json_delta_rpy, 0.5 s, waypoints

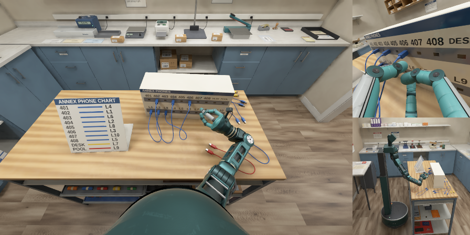R 599 -146 156, 81 59 -5, 38 -58 -72, 20, tips 0 -16 153, -10 -6 134, -24 14 153. Base. Head 0 50. Camera 107 -1 688, 64 0 -77, 0 -100 0

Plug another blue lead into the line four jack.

{"arm": {"position": {"x": -4.7, "y": -6.0, "z": 0.2}, "rotation": {"roll": -0.1, "pitch": 0.0, "yaw": 0.1}, "index": {"index_x": -0.1, "index_y": 0.6, "index_z": 0.5}, "middle": {"middle_x": -0.5, "middle_y": 0.0, "middle_z": -0.5}}}
